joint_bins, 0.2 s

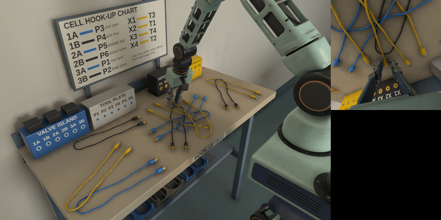R joints 3 44 -5 104 1 13 9, 605 -80 24, 32 -9 -94, 27 96 0, 25. Torso joints 413. Base. Camera -90 613 620, 61 -56 -55, -69 -72 -4

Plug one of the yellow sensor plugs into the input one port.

128 128 128 128 128 127 128 28 128 128 128 128
